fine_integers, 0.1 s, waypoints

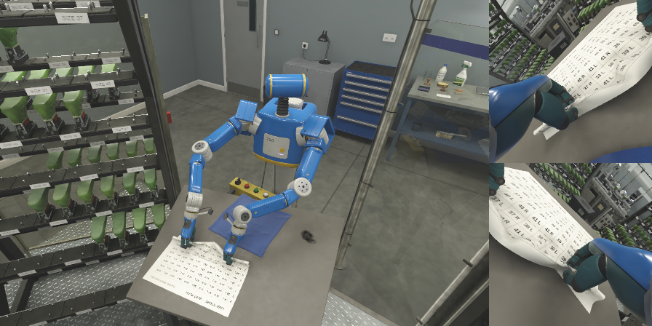R 764 -188 12, 0 1 -100, 100 7 0, 2, tips 17 45 118, 21 58 122, 5 65 123. L 750 28 12, 0 0 -100, -100 -6 0, 2, tips 17 -44 118, 21 -58 122, 5 -65 122. Base. Camera 1395 419 1116, -72 -36 -59, -44 90 0
76386,-18835,1215,-21409,-22929,-106,195,1746,4453,11849,2096,5785,12226,452,6512,12294,74971,2766,1187,-22893,21514,-97,212,1728,-4430,11813,2101,-5814,12155,452,-6470,12231,0,0,0

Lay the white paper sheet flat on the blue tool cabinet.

76319,-19122,1191,-21430,-22903,-33,0,1746,5443,11508,2033,4749,11891,450,5796,12183,74987,2925,1202,-22921,21488,-56,0,1776,-5458,11508,2002,-4807,11965,452,-5689,12152,-50,-35,-9
